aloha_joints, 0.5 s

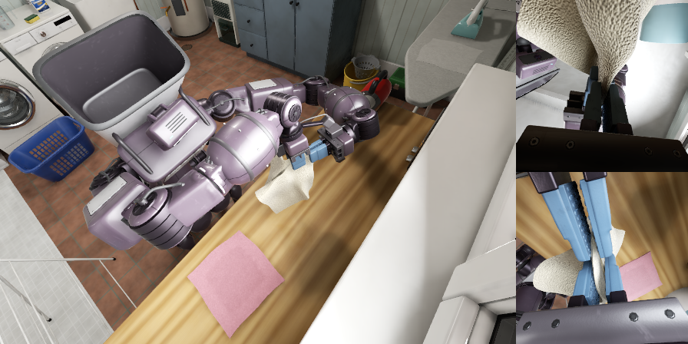R joints 155 33 -79 86 -76 94 -157, 648 143 252, 24 1 -97, 87 -45 21, 11. L joints 93 77 -32 97 164 -78 103, 668 185 257, -41 -90 -13, 88 -43 19, 7. Torso joints 77. Camera 879 -204 820, -43 37 -82, 76 64 -11
[1.628, 1.341, -0.556, 1.689, 2.868, -1.360, 1.791, 0.07, 2.697, 0.571, -1.385, 1.494, -1.330, 1.634, -2.739, 0.12, 0.077]

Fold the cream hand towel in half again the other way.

[1.627, 1.341, -0.555, 1.689, 2.868, -1.359, 1.790, 0.08, 2.696, 0.571, -1.384, 1.495, -1.328, 1.634, -2.740, 0.09, 0.077]
